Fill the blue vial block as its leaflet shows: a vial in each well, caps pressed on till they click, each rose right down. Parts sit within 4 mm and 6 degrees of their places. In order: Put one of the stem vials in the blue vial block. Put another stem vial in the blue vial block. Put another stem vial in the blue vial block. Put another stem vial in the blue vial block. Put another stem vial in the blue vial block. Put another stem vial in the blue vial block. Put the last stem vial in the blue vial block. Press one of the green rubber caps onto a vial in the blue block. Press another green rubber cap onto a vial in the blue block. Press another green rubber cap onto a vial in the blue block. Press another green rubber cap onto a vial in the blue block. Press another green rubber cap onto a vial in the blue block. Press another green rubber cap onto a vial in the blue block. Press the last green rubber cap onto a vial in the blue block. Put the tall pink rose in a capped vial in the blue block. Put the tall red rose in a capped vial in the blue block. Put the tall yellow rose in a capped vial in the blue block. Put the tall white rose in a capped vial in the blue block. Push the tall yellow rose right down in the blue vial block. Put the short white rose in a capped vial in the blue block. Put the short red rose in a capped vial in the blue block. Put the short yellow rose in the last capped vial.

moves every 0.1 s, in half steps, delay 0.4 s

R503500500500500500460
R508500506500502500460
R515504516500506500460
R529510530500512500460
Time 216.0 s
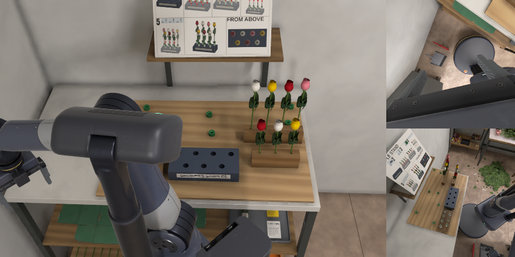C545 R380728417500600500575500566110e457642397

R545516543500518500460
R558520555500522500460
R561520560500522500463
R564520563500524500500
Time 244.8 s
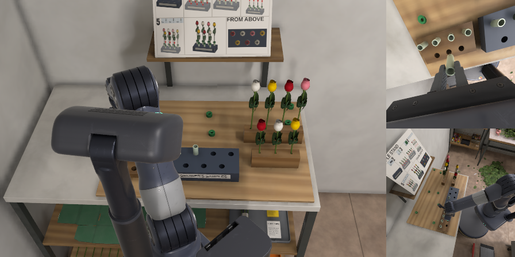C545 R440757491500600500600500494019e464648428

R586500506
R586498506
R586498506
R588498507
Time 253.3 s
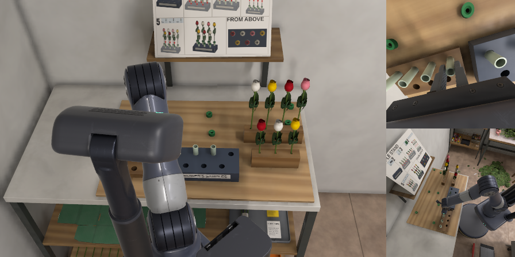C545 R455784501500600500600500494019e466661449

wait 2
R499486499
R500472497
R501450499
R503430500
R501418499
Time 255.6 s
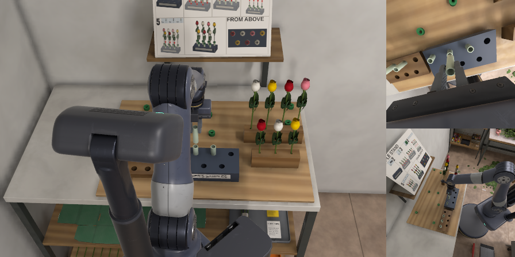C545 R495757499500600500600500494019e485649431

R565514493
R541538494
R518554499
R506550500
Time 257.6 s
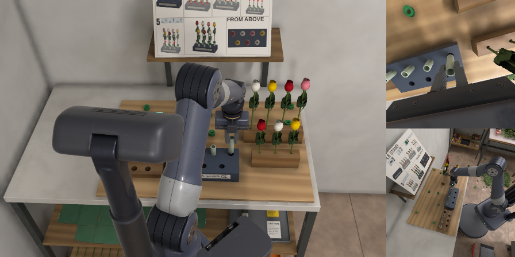C545 R523770497500600500600500494019e499655439

R500506500
R500510500
R501512499
R500516497
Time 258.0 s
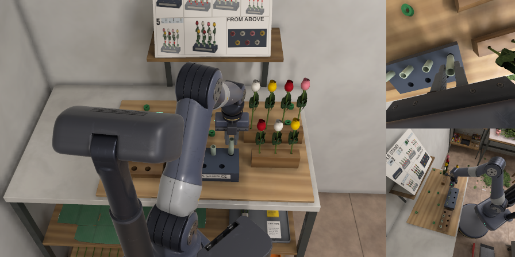C545 R523771497500600500600500494019e499656440

R500520497
R499524499
R499524499
R500522500
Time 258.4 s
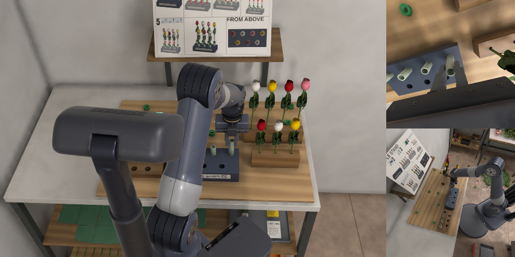C545 R524774497500600500600500494019e499657441

R500518500
R500512500
R501508499
hold
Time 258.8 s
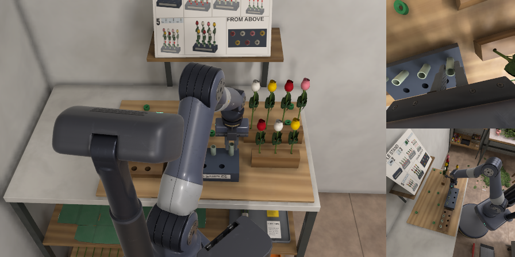C545 R524779497500600500600500494019e501659443

hold
R500500497500500500515
hold
R500500500
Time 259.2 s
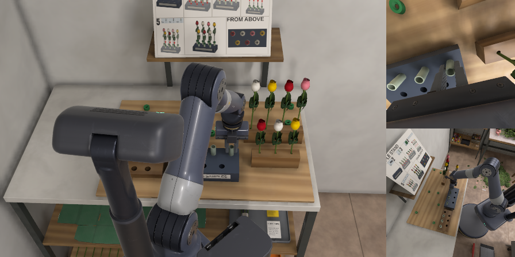C545 R524782497500600500600500494019e501660445

hold
hold
hold
R499498499
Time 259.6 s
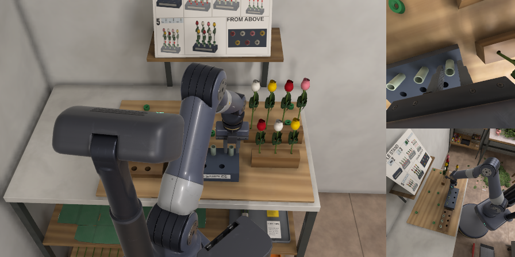C545 R524782497500600500600500494033e502660445

R499490499
R500480497
R500466497
R499456499
R499462501
R499476501
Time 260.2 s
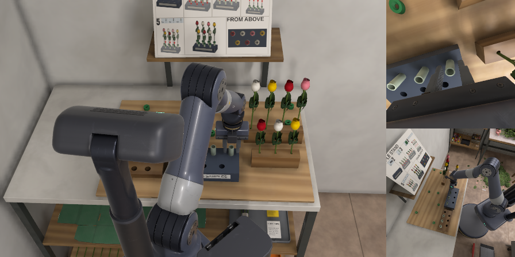C545 R524781497500600500600500494034e501660445

R499490499
R499496499
hold
hold
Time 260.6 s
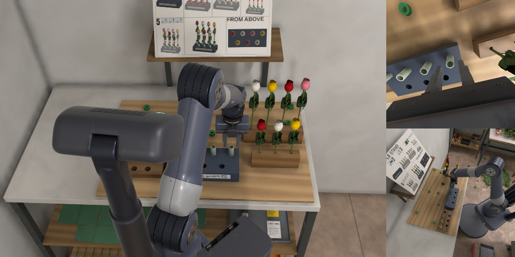C545 R524773497500600500600500494034e499657440

R489498500
R476498501
R455498502
R438500502
R429500504
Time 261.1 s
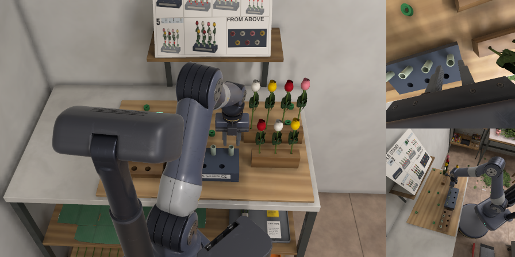C545 R523772497500600500600500494034e499656440

R428500506
R425498506
R424498504
R426498504
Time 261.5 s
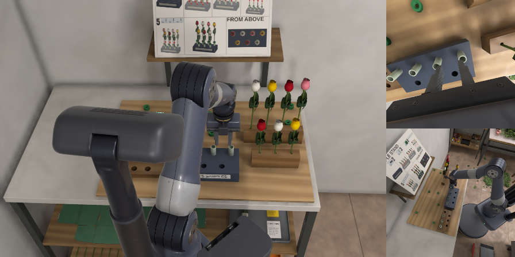C545 R514772497500600500600500494034e495655440

R426500504
R428500506
R431500506
R429500504
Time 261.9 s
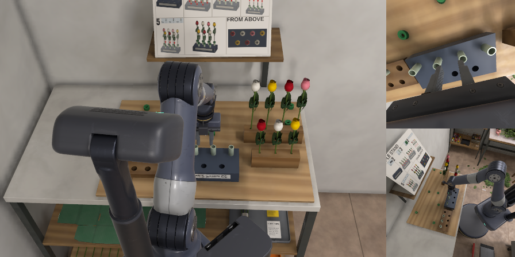C545 R498772498500600500600500494034e487654439

R428500506
R425500506
R425500506
R428500506
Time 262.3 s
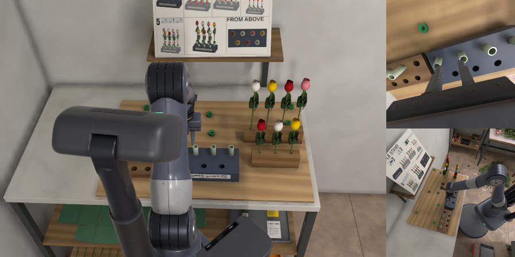C545 R482772499500600500600500494034e480653440

R425500506
R425498506
R428500506
R435510505
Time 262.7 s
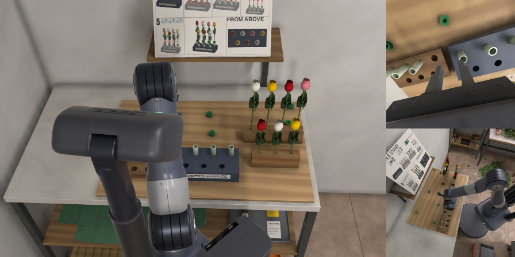C545 R466772500500600500600500494034e473654441

R448520503
R470538504
R489550503
R499544499
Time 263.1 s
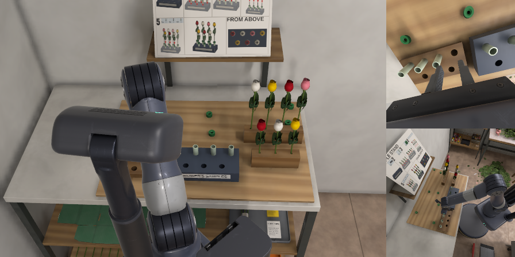C545 R449772501500600500600500494034e465656442

R500528497
R501512499
hold
hold
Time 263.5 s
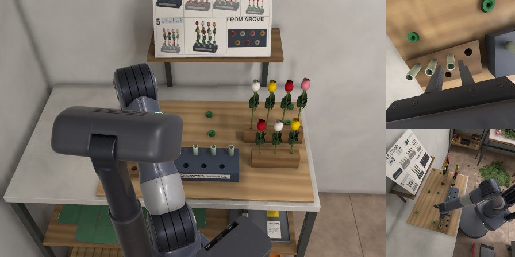C545 R442780502500600500600500494034e460660447

hold
hold
hold
hold
